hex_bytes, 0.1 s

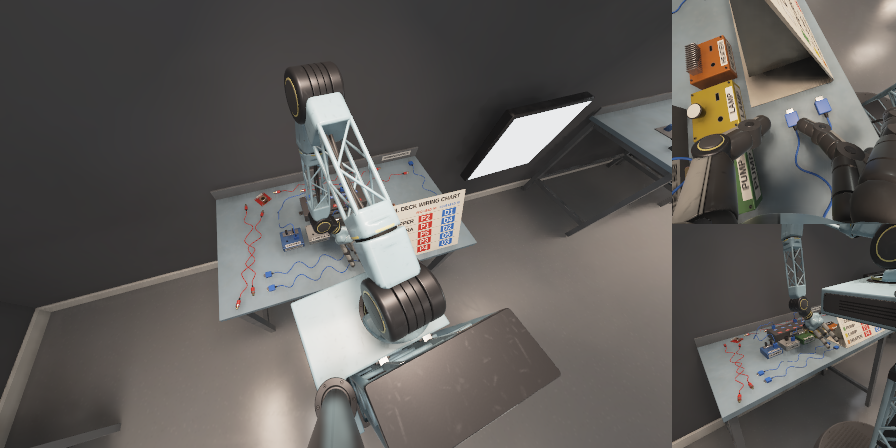R 113 953 511, 63 77 11, -4 17 -98, 35, tips 0 -30 176, 30 124 157, 0 28 178, -30 123 159. Camera 1892, 0 85 53, 100 0 0

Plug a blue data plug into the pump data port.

7EC821857816819733C59800800800800800800800800800800800800
